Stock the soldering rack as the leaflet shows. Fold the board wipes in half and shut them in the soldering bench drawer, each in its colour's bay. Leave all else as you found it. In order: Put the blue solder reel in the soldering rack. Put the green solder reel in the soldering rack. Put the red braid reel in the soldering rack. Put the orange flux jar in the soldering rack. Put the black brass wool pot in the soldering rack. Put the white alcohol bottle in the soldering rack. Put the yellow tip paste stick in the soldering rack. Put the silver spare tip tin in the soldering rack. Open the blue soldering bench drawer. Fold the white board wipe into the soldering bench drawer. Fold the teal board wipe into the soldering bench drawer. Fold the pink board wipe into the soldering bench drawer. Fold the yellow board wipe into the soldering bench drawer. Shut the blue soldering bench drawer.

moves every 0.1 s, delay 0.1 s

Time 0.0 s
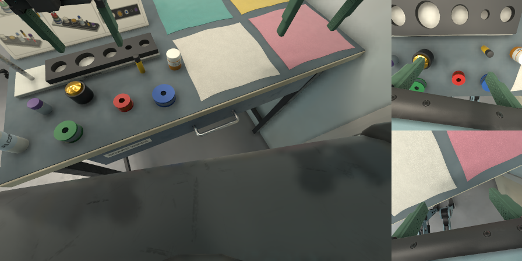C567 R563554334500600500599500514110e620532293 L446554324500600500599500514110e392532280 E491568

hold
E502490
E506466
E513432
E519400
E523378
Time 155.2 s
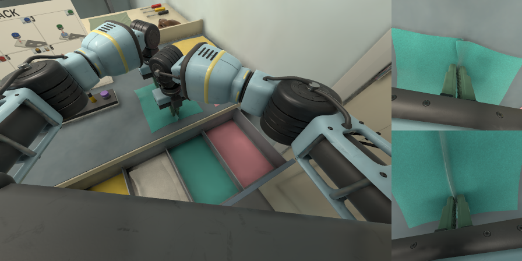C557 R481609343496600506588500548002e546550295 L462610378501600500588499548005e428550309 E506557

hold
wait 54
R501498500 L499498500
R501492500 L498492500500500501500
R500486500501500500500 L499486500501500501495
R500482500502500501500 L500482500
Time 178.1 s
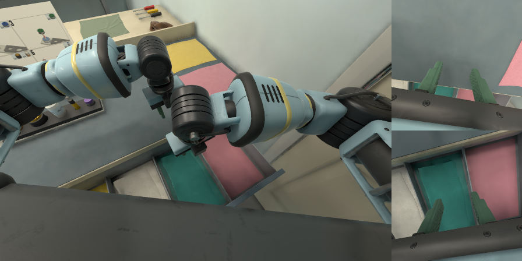C556 R498601301498598519588493547050e576555294 L479601337502599511588493548050e406550304 E506557

L500501501
hold
hold
L501500502500502500504
L502500504501504500500
L504500507502507500500
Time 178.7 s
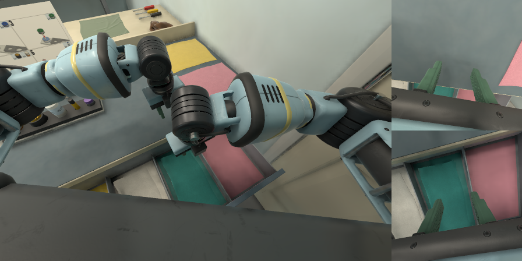C557 R498601301498598519588493547050e576555294 L479601337502599511589493546054e406550304 E506557

L505500509502510500505
L507499512503513500500
L508499515504516500504
L508500516504517500500
L508500516504517500505
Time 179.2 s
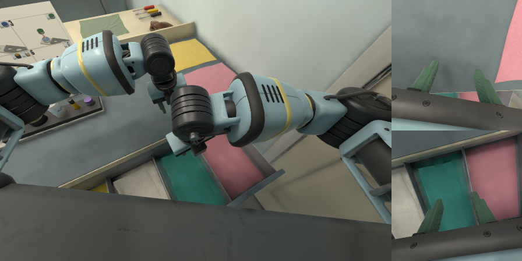C557 R498601301498598519588493547050e576555294 L483601344505599515597491524063e409550305 E506557

L509499516504517501500
L509499516504517501505
L509499515504517500500
L508499515504517500505e505496502
L508499516504517500500
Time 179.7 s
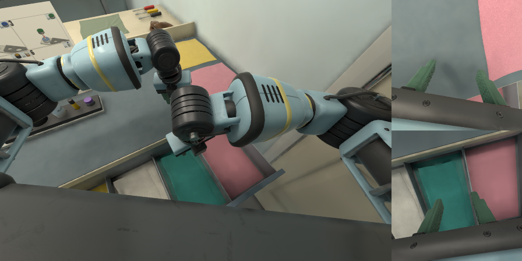C557 R498601301498598519588493547050e576555294 L487601352510598520599491491078e413549307 E506557

L509500516503517500504
L510500515503517500500
L509500515504517500505
L509499516504518500500
L509499516504518500505
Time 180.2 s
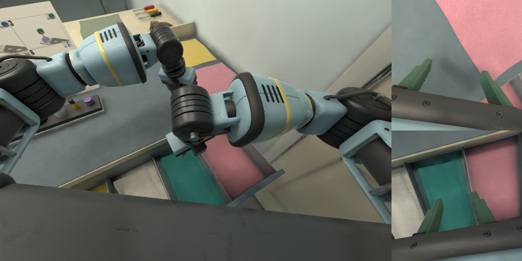C557 R498601301498598519588493547050e576555294 L492600360517596521591493459087e418549308 E506557

L509499515504517500500
L509500514504517500505
L509500515504517500500
L509500515504517500503
L510502514504517499500e512499502
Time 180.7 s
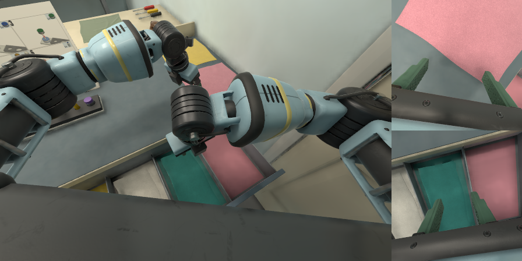C557 R498601301498598519588493547050e576555294 L497600369524595521573497432100e425549309 E506557

L510506511504516499500
L510509509504515498500
L510512507503513496500
L507510505503509496500
L505508503502506498500
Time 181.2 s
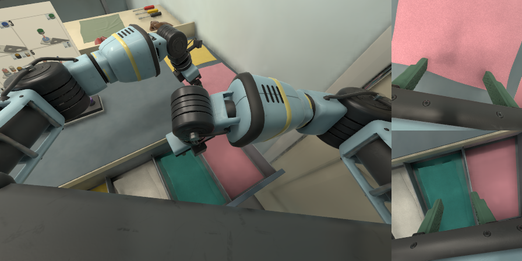C557 R498601301498598518588493547050e576555294 L503605374534592519550499414100e429553309 E506557

L503507501501503499500
L501507500
L499507500
L499507500
hold
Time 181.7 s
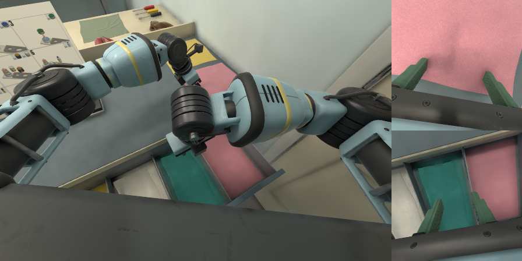C557 R498601301498598519588493547050e576555294 L504608374536591519548500412100e430555309 E506557

hold
hold
L494502496499500501500
L488502493
L481502490499500502500
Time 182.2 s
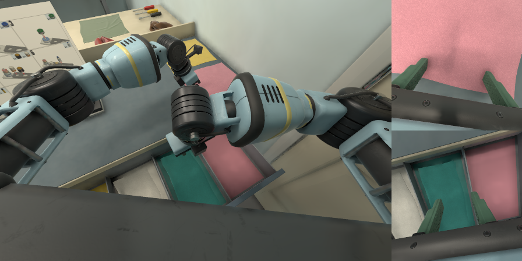C557 R498601301498598518588493547050e576555294 L501608373535592519548500412100e427555308 E506557

L477502487498499502500
L475502487498499503500
L475502487e476497496
L476502487498500503500e476496494
L476502487e477496494
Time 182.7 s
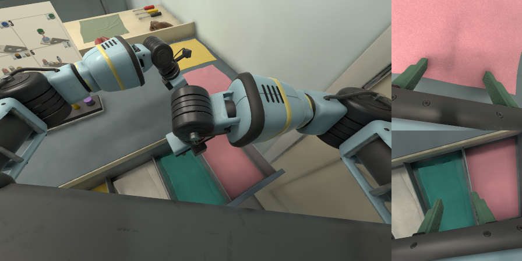C557 R498601301498598518588493547050e576555294 L488608366532593517549500413100e414554306 E506557

L476502487498499503500e478498493
L475502487498499503500e479498493
L476501487498500503500
L476501487
L476501487498500502500
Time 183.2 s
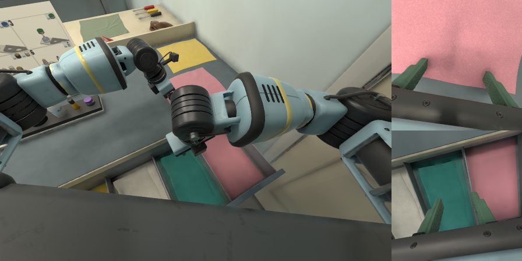C557 R498601301498598518588493547050e576555294 L476608359528595516549500413100e402553302 E506557

L477501487498500503500
L477502487
L477502487499499502500
L476502487498499503500
L477502488
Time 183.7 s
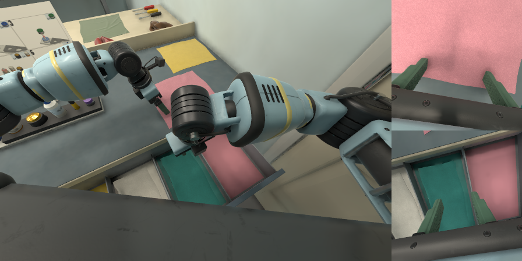C557 R498601301498598519588493547050e576555294 L465609353524596514550500413100e392552297 E506557

L477502488498500502500
L477502487498500502500
L480502489499500502500
L485502492499500502500
L492502495
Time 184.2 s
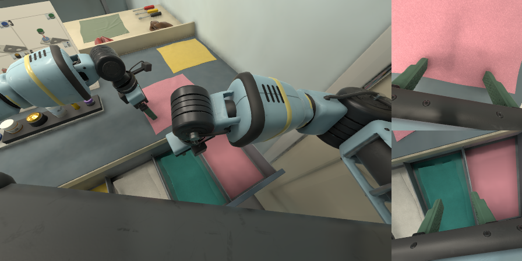C557 R498601301498598519588493547050e576555294 L455609348522597513550500413100e384552291 E506557

hold
hold
hold
L499496501499498501500e502494503
L500489503499495502500
L502481506499492502500
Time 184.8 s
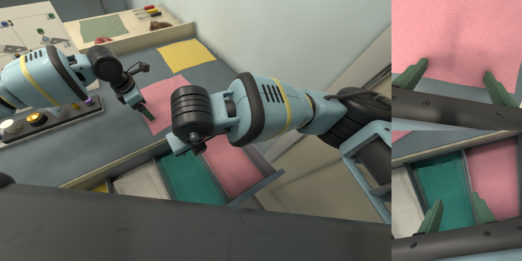C557 R498601301498598518588493547050e576555294 L454606348520597512553500415100e384549291 E506557

R500500502 L503480507498490502495
R498499506499500500500 L503485509497487502500
R496498511 L503492509497484502496
R495498513498500500500 L502495509497483501500
R495498513498500500500 L503496510497483501495
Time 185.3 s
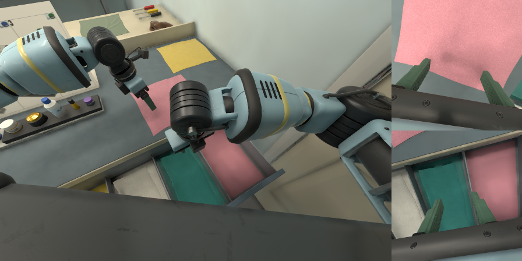C557 R497600305498598517588493547050e575554294 L455600352514598512571499429091e389547295 E506557

R495497513498500500500 L503497511497483501500
R495497514498500501500 L504498511497483501496
R494497514 L503497511497483501500
R494497513498499500500 L503497511497483501495e513494508
R494497513 L503497511497483501500
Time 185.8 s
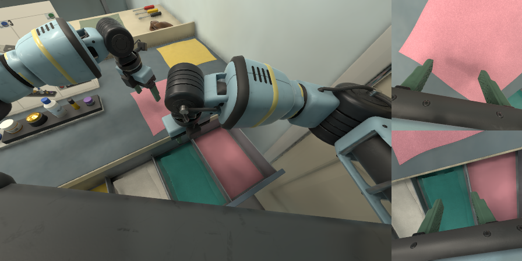C557 R494599312497599514588496547050e571553295 L457598357509599509590496456077e396545300 E506557

R495498513499500500500 L503497511497483502496
R495498513498500501500 L504497511497482502500
R495497514 L504497511498482501495
R495497514498500500500 L503497511497483501500
R494497513 L503497511497483501496
